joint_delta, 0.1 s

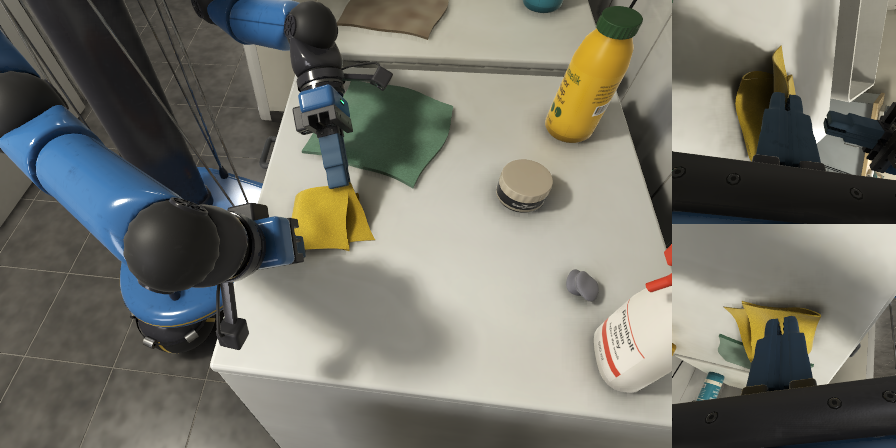R joints -11 40 63 37 -106 -125, 604 19 56, -20 55 -81, -60 -72 -34, 3. L joints 1 -8 118 28 -59 -140, 546 138 50, 75 -38 -53, 30 -52 80, 2. Torso joints 642. Camera 902 -106 554, -48 31 -82, 60 80 -5

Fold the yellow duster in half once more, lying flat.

R500500501500500500503 L470467526460573465498
